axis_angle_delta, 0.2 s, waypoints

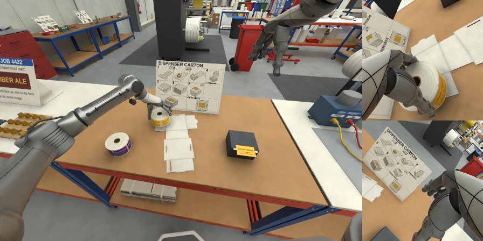R 530 -297 1271, 0 0 -100, 100 0 0, 104, tips 9 -10 133, 25 112 135, 7 113 135, -11 113 131. L 706 79 924, -1 8 -100, -21 98 8, 102, tips 12 -13 138, 25 -131 124, 6 -132 125, -12 -128 124. Base. Camera 139 -9 1427, 72 -7 -69, -9 -100 0

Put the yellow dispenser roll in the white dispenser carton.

right position: 0.0 0.0 0.0; rotation: -0.02 -0.99 0.11 0.1
left position: -0.2 -3.0 0.1; rotation: -0.71 -0.70 -0.10 0.4; gripper: 8.7; thumb: 0.4 -2.2 0.0; index: -0.1 0.6 0.3; middle: 0.0 0.7 0.2; ring: 0.1 0.7 0.3
base: 0.0 -0.1 0.0
